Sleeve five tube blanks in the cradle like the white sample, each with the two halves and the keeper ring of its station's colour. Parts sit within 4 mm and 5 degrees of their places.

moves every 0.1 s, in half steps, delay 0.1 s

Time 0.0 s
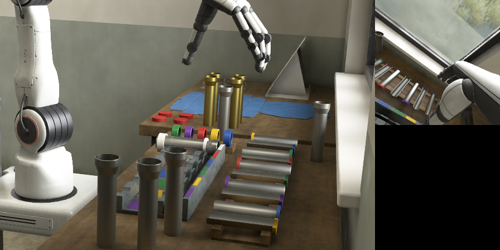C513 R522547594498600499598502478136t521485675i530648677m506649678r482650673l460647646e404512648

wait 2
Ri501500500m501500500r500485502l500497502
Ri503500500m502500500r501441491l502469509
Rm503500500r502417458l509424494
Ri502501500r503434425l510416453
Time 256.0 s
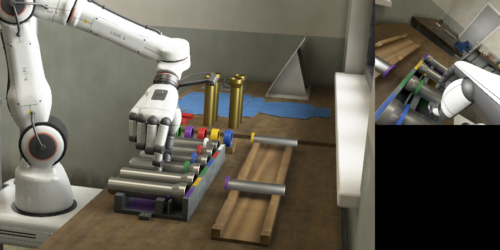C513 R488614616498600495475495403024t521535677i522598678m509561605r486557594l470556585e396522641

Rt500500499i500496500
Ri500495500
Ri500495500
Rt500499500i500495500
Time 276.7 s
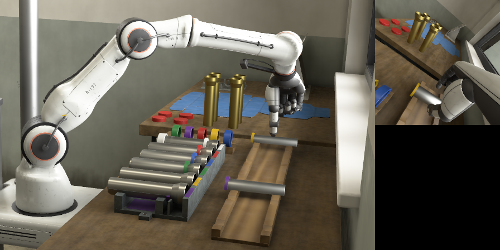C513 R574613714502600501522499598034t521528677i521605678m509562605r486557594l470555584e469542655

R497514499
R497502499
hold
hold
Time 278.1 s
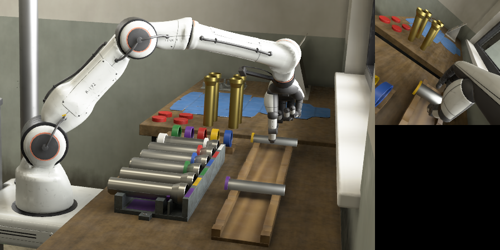C513 R573616714502600501523498597034t521528677i521605678m509562605r486557594l470555584e469542655

R496506502
R498506501
R499508503
R499508503
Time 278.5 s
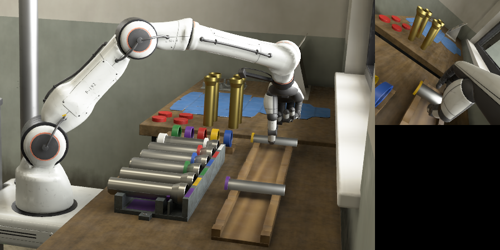C513 R573617715502600501523498597034t521528677i521605678m509562605r486557594l470555584e469542656

R498510501
R497510499
R497508499
R498508501
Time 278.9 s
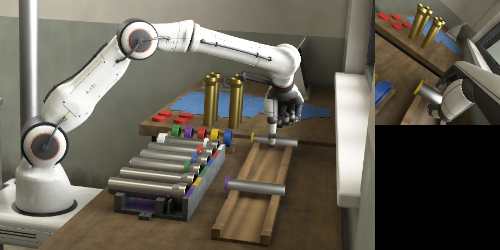C513 R573620715502600501523498597034t521528677i521605678m509562605r486557594l470555584e469543656

R498506501
R497504499
R497502497
hold
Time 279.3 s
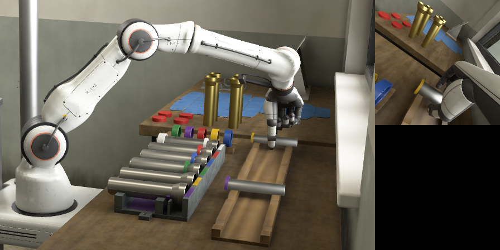C513 R573622715502600501523498597034t521528677i521605678m509562605r486557594l470555584e469543656

R497498499
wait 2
R498496496t500507500i500494500
R498494496
Rt500507500i500494500
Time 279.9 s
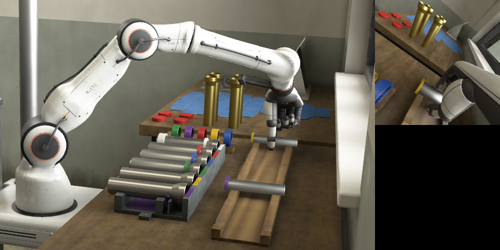C513 R573622715502600501523498597028t522532677i521602678m509562605r486557594l470555584e469543656

Rt500506500i500494500
Rt500500499i500494500
Ri500497499
Rt500507498i500494498m500500499r500500499l500500499
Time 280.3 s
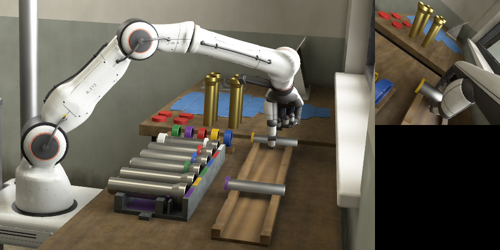C513 R573621715502600501523498597023t522535677i521596679m509562605r486557594l470555584e469543656

Rt501515497i501490497m500500496r500500496l501501497
Rt501519497i502486497m500499495l501501496
Rt501517497m500500495r500500496l501501496
Rm500500495r500500496l501501496
